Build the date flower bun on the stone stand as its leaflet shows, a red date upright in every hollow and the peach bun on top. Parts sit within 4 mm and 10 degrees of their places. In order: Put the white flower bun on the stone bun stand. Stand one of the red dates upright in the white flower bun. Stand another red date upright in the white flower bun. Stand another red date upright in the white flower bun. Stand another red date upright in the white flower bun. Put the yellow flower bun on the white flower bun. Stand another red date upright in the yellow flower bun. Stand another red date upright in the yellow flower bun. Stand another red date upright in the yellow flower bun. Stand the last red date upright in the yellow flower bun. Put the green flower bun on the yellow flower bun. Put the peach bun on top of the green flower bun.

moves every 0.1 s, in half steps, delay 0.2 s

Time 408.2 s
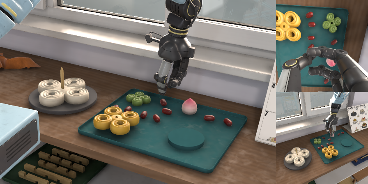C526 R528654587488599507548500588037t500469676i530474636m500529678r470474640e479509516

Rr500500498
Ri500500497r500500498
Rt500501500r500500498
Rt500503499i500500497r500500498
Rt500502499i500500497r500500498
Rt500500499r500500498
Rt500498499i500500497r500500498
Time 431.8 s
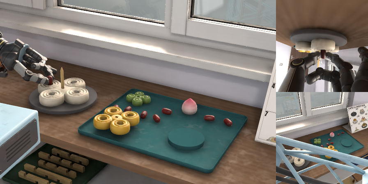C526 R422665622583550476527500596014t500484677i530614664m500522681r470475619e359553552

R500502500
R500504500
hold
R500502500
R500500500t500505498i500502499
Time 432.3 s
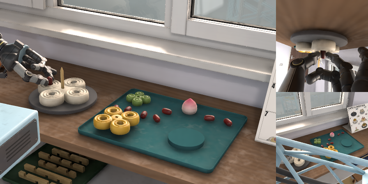C526 R422666621583550476527500596014t500484677i530614664m500522681r470475619e358553552

Rt500506497
Rt500507497
Rt500509496i500502499
hold
Ri500502499
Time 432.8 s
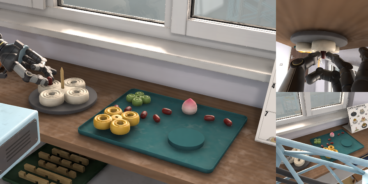C526 R422666622583550476527500596014t500486676i530616663m500523681r470475619e358553552

Rt500498499i500502498m500503500
Ri500503498
hold
Rt500497499m500502499
Ri500502498
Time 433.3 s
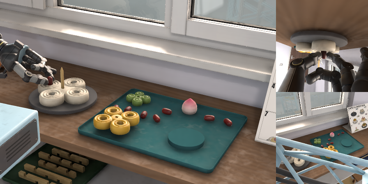C526 R422666621583550476527500596016t500487675i530620660m500526681r470475619e358553552

Rt500496500i500503498m500502499
Rt500495501
Rt500494501i500502498m500502499
Rt500494501i500502498m500502499
Rt500495501
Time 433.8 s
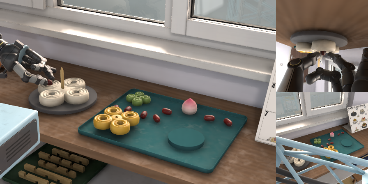C526 R422666622583550476527500596023t500483674i530625657m500528680r470475619e358553552

Rt500495501i500502498m500502500
Rt500495500m500502499
Rt500495500
R500494500t500495500i500502498m500500499
R499486502t500496500i500502498
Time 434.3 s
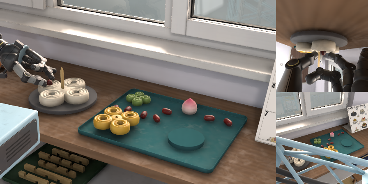C526 R422666622583550476527500596032t500475675i530623659m500531679r470475619e358553552

R497468501501500503500i500502498
R494444500502500507500i500502498
R504424499504502512500i500502498
R528418497506508521500i500502498
R553424495508512526500i500502498
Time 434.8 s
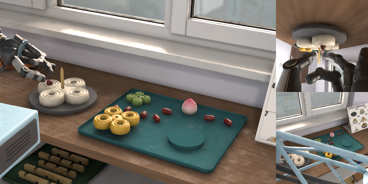C526 R421659622582552477527500596038t500470675i530621660m500531678r470475619e359547550

R568436492509514529500i500502498
R574450487509516529500i500502498
R579462485511518529500i500502498
R582470482511518529500i500502498
R584476478514518528500i500502498
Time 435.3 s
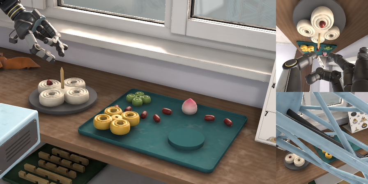C526 R434641620566571474537500593038t500470675i530619662m500531678r470475619e376523545

R584486476514516528500i500502498
R586494472514516528500i500502498
R589498469516516527500i500502498
R590500465516516527500i500502499
R594500465517516525500i500502499
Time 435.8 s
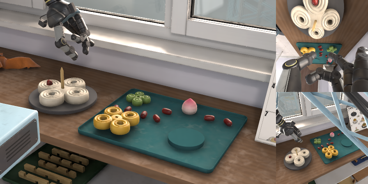C526 R456636614541588475551500586038t500470675i530615665m500531678r470475619e401508540

R598500466519518525500
R598500466519516524500i500502499
R597504463518516523500
R595508463518516521500
R593514464518514521500i500503498e589494469
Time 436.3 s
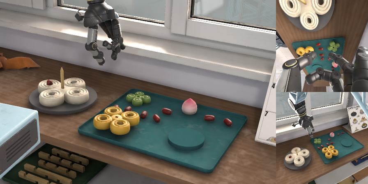C526 R481637605517598486563500577038t500470675i530615665m500531678r470475619e426499532

R593512462519514519500i500504497e584498470
R593512464518514517500
R593510462518514517500
R595512463520514517500i500502499
R595514463520514515500
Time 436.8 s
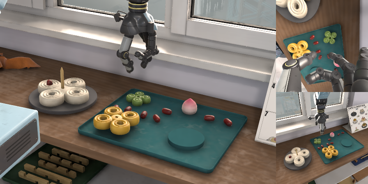C526 R505640595499600501573500568038t500470675i530620661m500531678r470475619e450498524

R596516461520514515500i500502499
R594518460520514515500
R594518460519514513500
R592520459519514513500i500503497
R591522463521514513500i500504496
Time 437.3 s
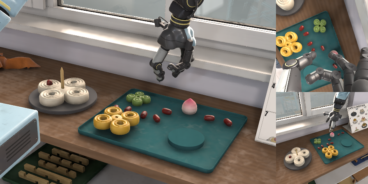C526 R531644585486597519582500558038t500470675i530621660m500531678r470475619e475502512

R593528464521514512500i500503497
R589534467520512511500i500501499
R586540470518512510500
R584550471518512508500i500499501
R580556475517510506500
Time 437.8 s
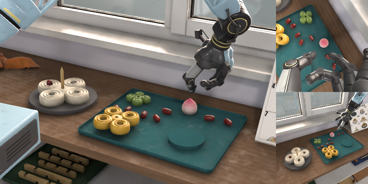C526 R555650575480590538588500547038t500470675i530625656m500531678r470475619e498512498

R568554479513510505500
R554548483511508504500
R536532487509506503500
R522520491
R508508496
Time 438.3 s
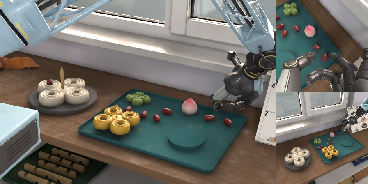C526 R575663569478583551592500539038t500470675i530624657m500531678r470475619e515530488

hold
hold
R500500500
R500502500
R500504500500502500500
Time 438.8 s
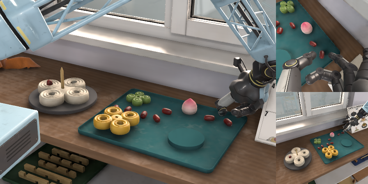C526 R578666568478582553592500538038t500470675i530624657m500531678r470475619e518533487

R500506500
R498508499500504500500
R498510499
R498512499500502500500
R498514499500502500500
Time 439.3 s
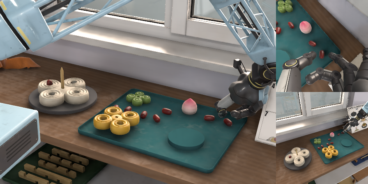C526 R578667568479582553593500536038t500470675i530624657m500531678r470475619e518534486

R499512497500504500500
R501510498
R500510500
R500512500
R500512500
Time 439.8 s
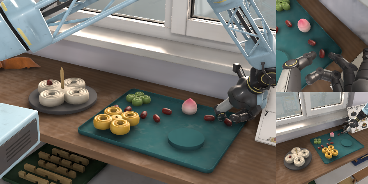C526 R578671568481582554594500534038t500470675i530624657m500531678r470475619e519535486

R500510500
R500510500
R500510500
R500508500
R498506499
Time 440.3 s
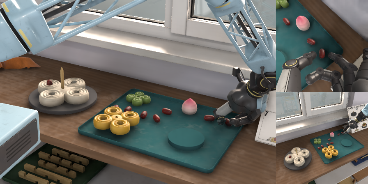C526 R578674568480582554594500534038t500470675i530624657m500531678r470475619e520537486

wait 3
Rt500502501m500498501
hold
Rt500502501
Rt500503501m500498501
Rm500498501
Rt500503501
Rt500503501m500498501
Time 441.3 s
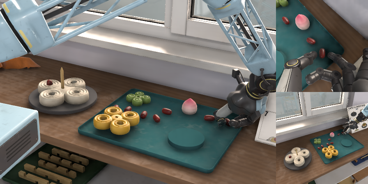C526 R578675567481582554594500534032t500473677i530624657m500528680r470475619e520538486

Rt500503501
Rt500503501m500497500
Rt500504501m500496500
Rt500505500
Rt500507499
Rt500506498m500495499
Rt500509497
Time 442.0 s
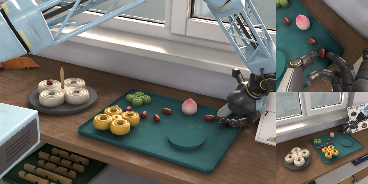C526 R578675567480582554594500534023t500477679i530624657m500524681r470475619e520538486

Rt500509497m500496499
Rt500509497m500496499
Rt500508497
Rt500508497m500495499
hold
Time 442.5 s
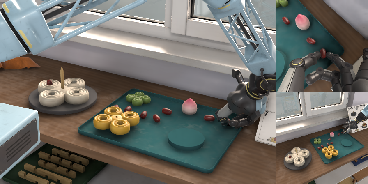C526 R578675567480582554594500534014t500485676i530624657m500522680r470475619e520538486

hold
Rt500506498
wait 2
R499492502
R497480501
R493460502
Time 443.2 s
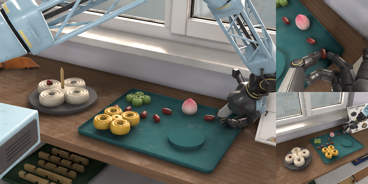C526 R578675567481582554594500534014t500486676i530624657m500523681r470475619e520538486

R485444506498500499500e471452509
R468434512494500498500
R449436519489498496500
R438442521485498495500
R435450524483498494500
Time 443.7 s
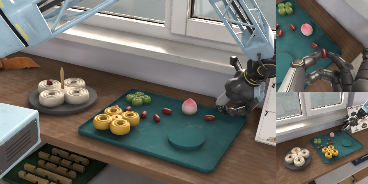C526 R574664569481583553594500534014t500487676i530624657m500524681r470475619e514528488

R430458525481496494500
R427466528479496493500
R422474531479498493500
R421482534478498490500
R421488534476496490500
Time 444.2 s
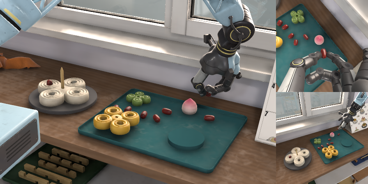C526 R556651575485591539593500536014t500487676i530624657m500524681r470475619e496511499

R421490534475496492500e420482561
R426490536476496490500e421488560
R428494537476496490500
R427494541474498489500
R427494541474498489500
